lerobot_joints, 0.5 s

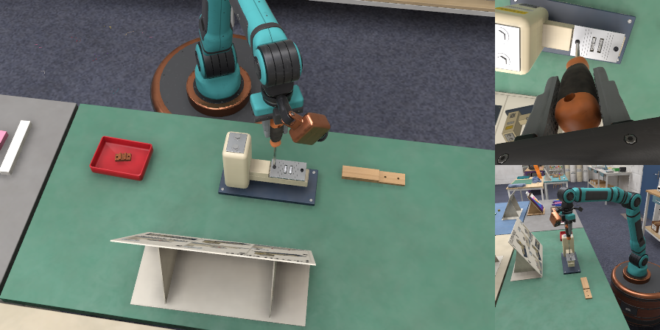R joints -24 13 69 0 98 1, 722 288 241, 0 0 -100, -38 93 0, 33. Camera 1518 351 1295, -54 -9 -83, -14 99 -2
{"j1.pos": -23.5, "j2.pos": 13.3, "j3.pos": 68.8, "j4.pos": 0.1, "j5.pos": 97.7, "j6.pos": 1.4, "grip.pos": 30}

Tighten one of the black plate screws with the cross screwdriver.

{"j1.pos": -23.6, "j2.pos": 13.3, "j3.pos": 68.9, "j4.pos": -0.1, "j5.pos": 97.4, "j6.pos": 69.8, "grip.pos": 1}
